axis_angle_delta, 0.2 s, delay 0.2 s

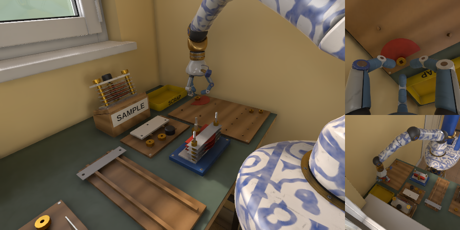R 559 -315 27, 0 0 -100, 87 49 0, 34, tips 0 -25 133, 22 13 133, -22 13 132. Base. Camera 149 348 365, 56 -67 -49, -78 -62 -5

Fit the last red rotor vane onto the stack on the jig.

position: -0.3 -0.1 -1.1; rotation: -0.04 -0.09 1.00 0.5; gripper: 3.4; thumb: 0.0 0.0 0.0; index: 0.0 0.0 0.0; middle: 0.0 0.0 0.0
base: 0.0 0.0 0.0
